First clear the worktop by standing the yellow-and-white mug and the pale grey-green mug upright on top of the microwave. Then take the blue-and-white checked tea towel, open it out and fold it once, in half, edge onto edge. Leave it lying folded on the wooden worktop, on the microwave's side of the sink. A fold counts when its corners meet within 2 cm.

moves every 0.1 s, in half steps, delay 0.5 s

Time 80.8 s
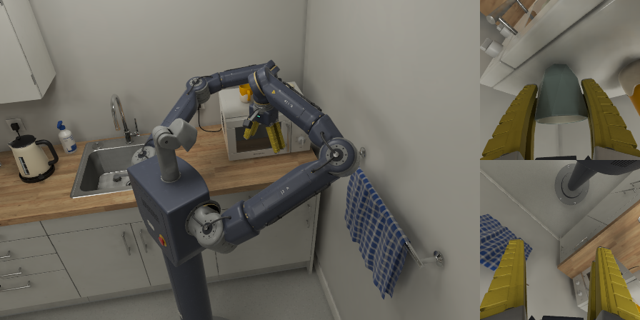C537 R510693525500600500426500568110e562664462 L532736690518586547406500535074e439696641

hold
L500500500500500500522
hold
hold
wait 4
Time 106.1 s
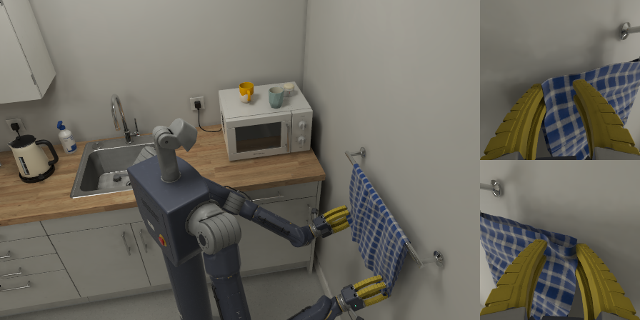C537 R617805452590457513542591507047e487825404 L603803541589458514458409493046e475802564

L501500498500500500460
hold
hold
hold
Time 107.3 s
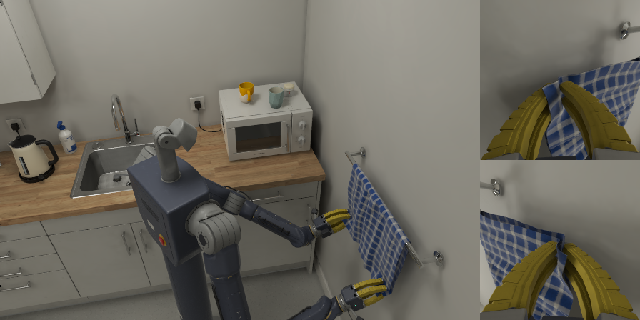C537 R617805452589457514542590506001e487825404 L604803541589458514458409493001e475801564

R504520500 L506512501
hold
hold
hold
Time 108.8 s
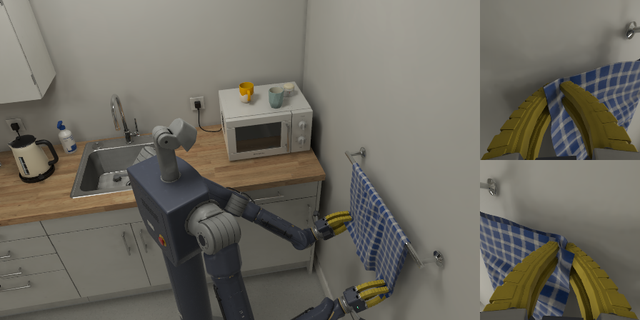C537 R619808453589456514544590506001e491825405 L606808541589457514458410493001e478799559

hold
hold
R500506500
R500500500500500500500
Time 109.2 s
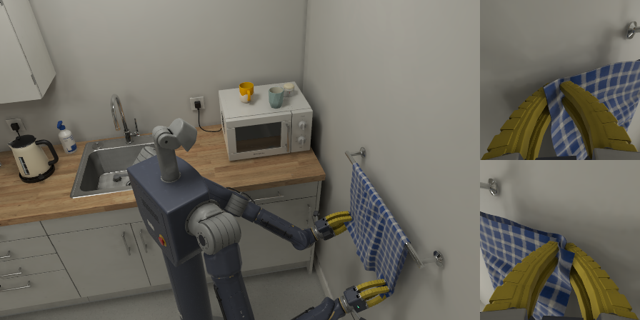C537 R619807453588455513544589506001e491825405 L606808541589457514458410493001e478799559

hold
R500502500
hold
R500504500500500500540
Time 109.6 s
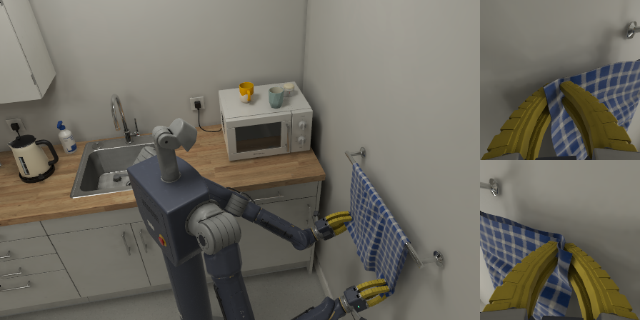C537 R619807453588455513545589506001e491825405 L606808541589457514458410493001e478799559

R499510502501500503540
R496522500501498507540
R495524501500498509540
R496518500500498509540
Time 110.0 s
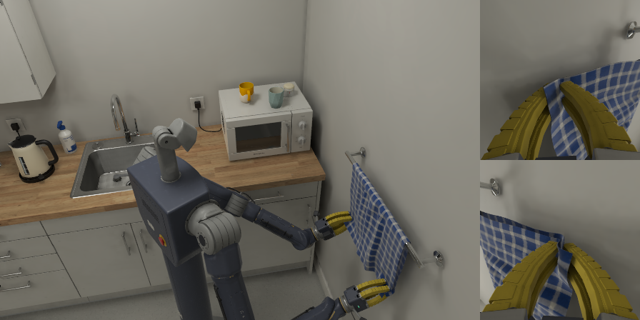C537 R619806453588454513545589506001e491825405 L606808541589457514458410493001e478799559

R497500501500498504534
R496496500
R494496499
R492494498
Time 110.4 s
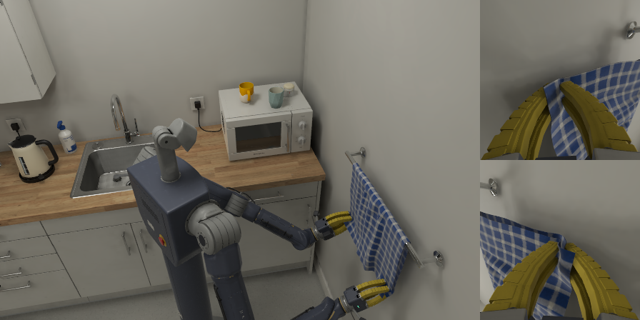C537 R619808453589455514544590507001e491825405 L606808541589457514458410493001e478799559

R492498498
R494504499
R491508500
R491512500
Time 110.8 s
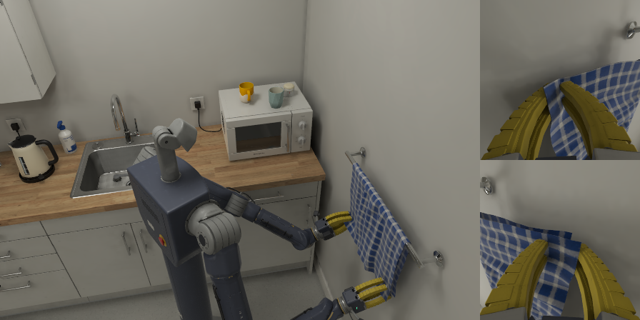C537 R618810453590459515540591507044e489825404 L606808541589457514458410493001e478799559

R492512498
R494510499
hold
hold
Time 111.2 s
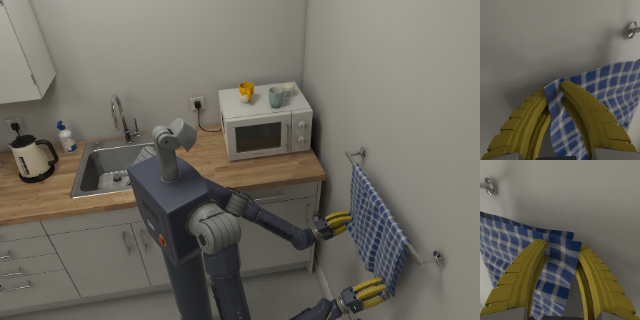C537 R617809452590459515540591507046e487825404 L606808541589457514458410493001e478799559

hold
hold
R500502500
hold
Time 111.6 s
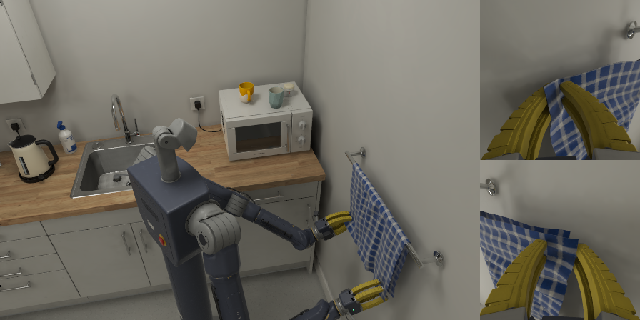C537 R615811452590459515540591507046e486825403 L606808541589457514458410493001e478799559

hold
hold
hold
hold
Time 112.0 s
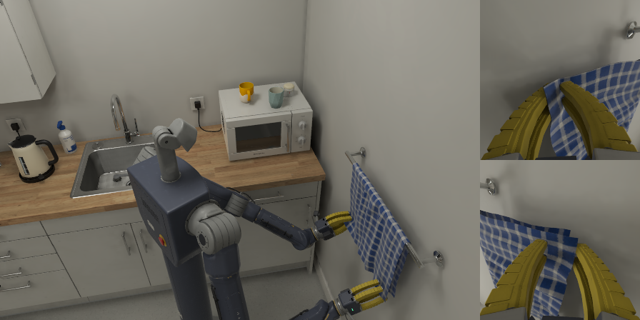C537 R615811452590459515540591507046e486825403 L606808541589457514458410493001e478799559

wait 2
R501496498
R499492497
R499490495501502498500
R499490493501502498460
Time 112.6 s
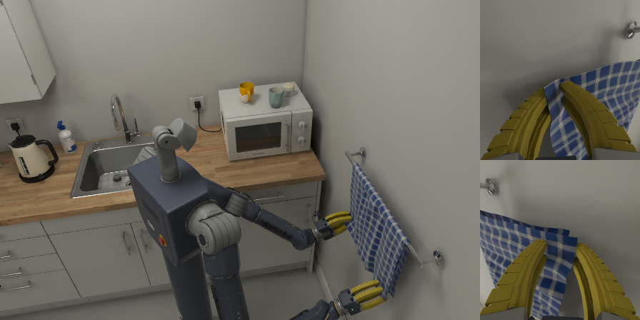C537 R615812452590459515540591507046e486825403 L606808541589457514458410493001e478799559

R500490496501500498460
R499494497501500498460
R501500498
R504506500500500500460
R506512501
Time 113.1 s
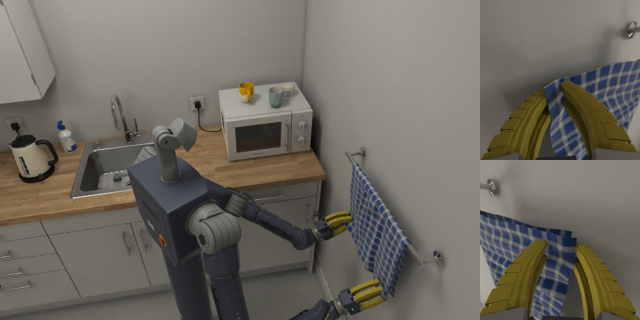C537 R614810451590459514541591507046e485825403 L606808541589457514458410493001e478799559

R506514501
R506516501
R506516501e514496496
R506514501
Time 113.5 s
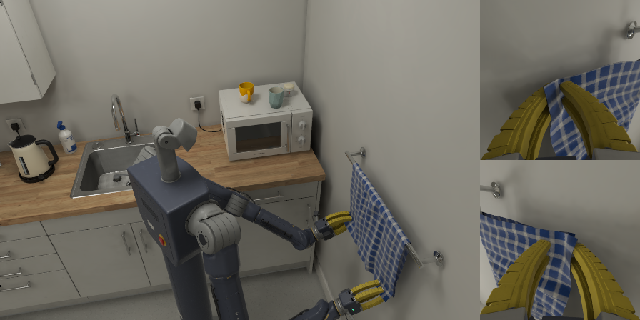C537 R614809451590458514542591507028e485825403 L606808541589457514458410493001e478799559

R507510499
hold
hold
hold
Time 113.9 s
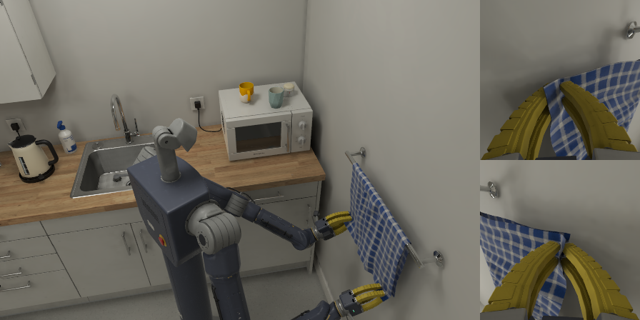C537 R615811451590458514542591507001e487825403 L606808541589457514458410493001e478799559

hold
hold
hold
hold
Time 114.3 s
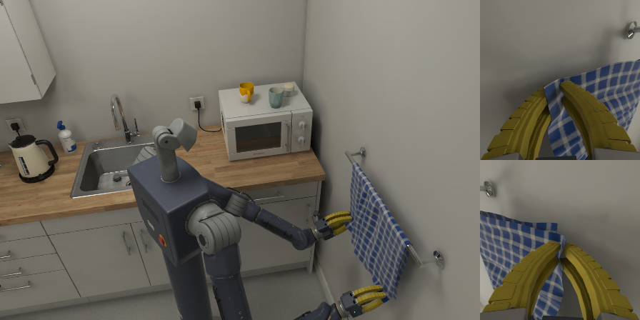C537 R617814451590458514542591507001e489824403 L606808541589457514458410493001e478799559

hold
hold
hold
hold
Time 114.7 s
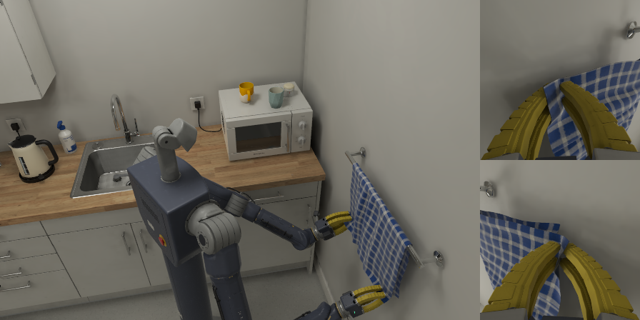C537 R617814451590458514542591507000e489825403 L606808541589457514458410493001e478799559

hold
hold
R491496500 L491502500
R481492496 L480498498
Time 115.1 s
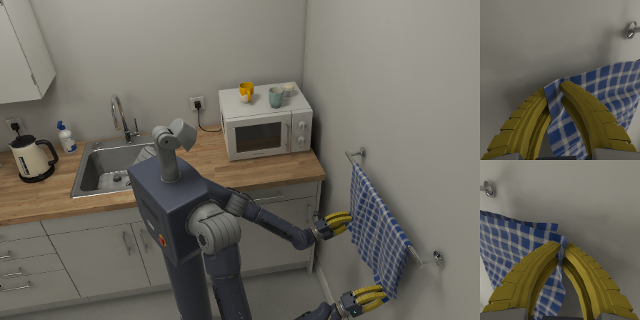C537 R617814451590458514542591507000e489824403 L606808541589457514458410493001e478799559

R468488496 L467494497
R462488490 L461490496
R464488495 L464488495
R472492496 L472490496
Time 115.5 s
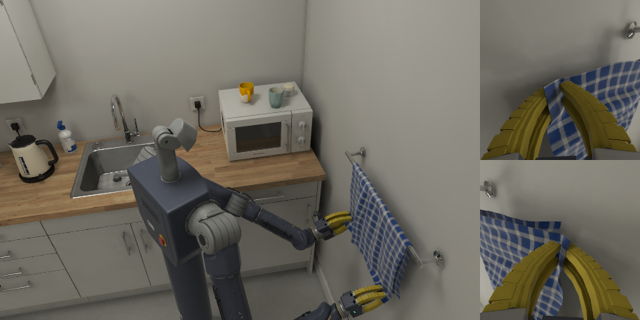C537 R617814451590458514542591507000e489824403 L606808541589457514458410493001e478799559

R488494498 L486494497
hold
R500500500
hold
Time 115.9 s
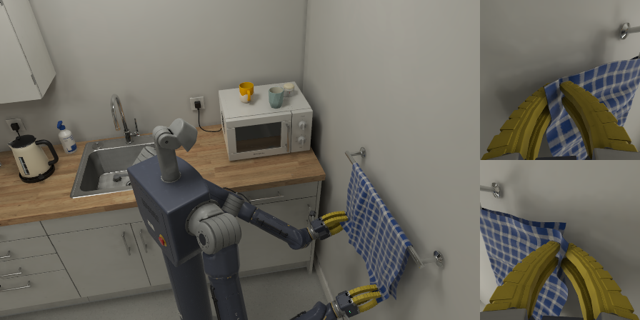C537 R611812450590458514541591507000e483825401 L600806540590458515459409493001e472804564

hold
L500500500
hold
hold
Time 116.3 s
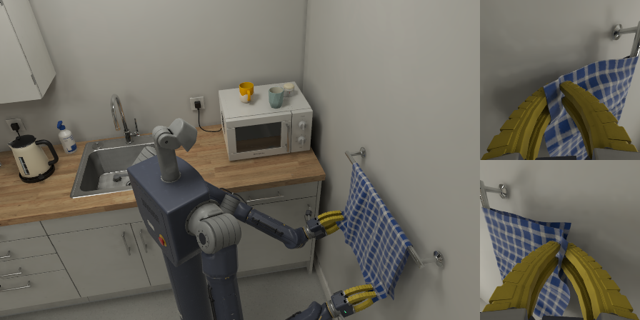C537 R607810450590458514541591507000e479825400 L596805540590458515459409493001e468807566

hold
hold
hold
hold
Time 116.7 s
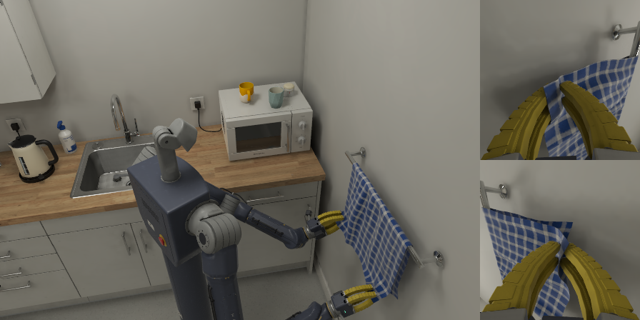C537 R607810449590458514541591507000e479825400 L597805540590458514458409493001e468807566

hold
hold
L500500500500500500540
L500500500500500500540
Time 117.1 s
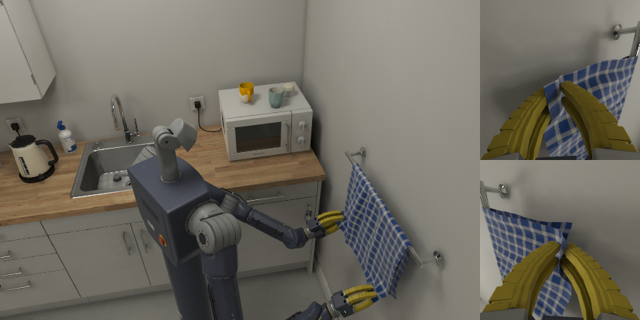C537 R607810449590458514541591507000e479825400 L596805540589458514458409493001e468807566

L500500500498500499540
L500502500498500499540
L497506501500500500540
L493514501500500500536
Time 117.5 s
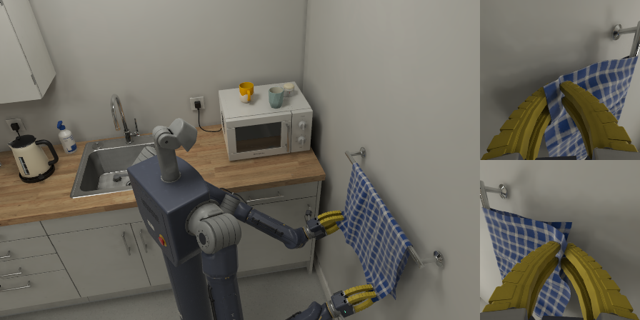C537 R607810449590458514541591507001e479825400 L596805540589458514458409493001e468807566

L490520501
L491524500
L493526501
L494526499e502498497
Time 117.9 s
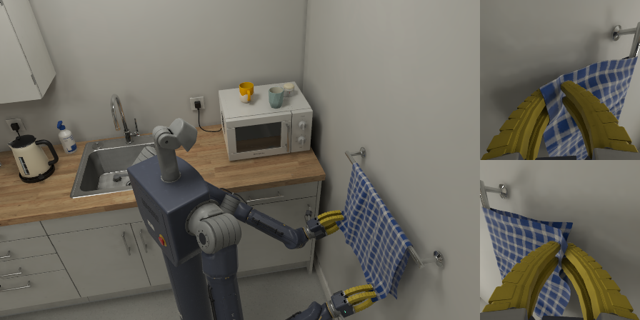C537 R607810449590458514541591507000e479825400 L596805540589457515458409494010e468807566

L502524501
L511520504
L519512504
L521504503
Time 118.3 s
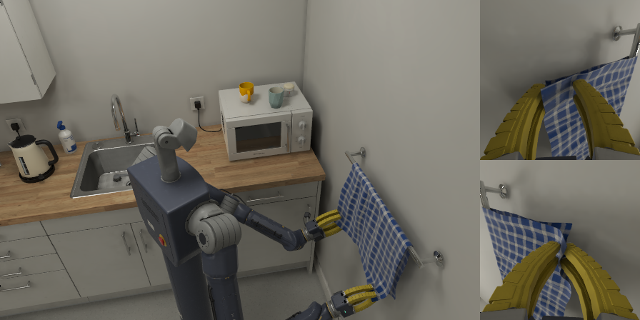C537 R607810449590458514541591507000e479825400 L595809540589458515458409494046e467808566

L520500502
L513498501
L507498499
hold
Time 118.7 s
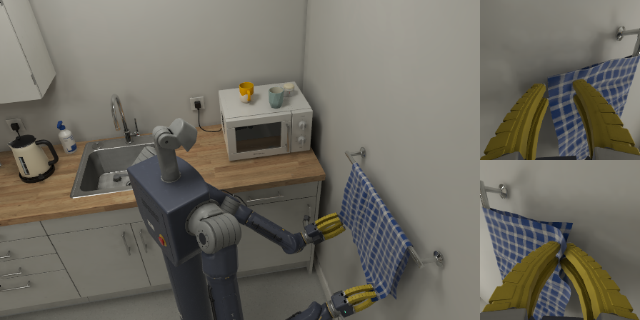C537 R607810449590458514541591507000e479825400 L595814540589457515458410493046e469807564

hold
hold
hold
hold
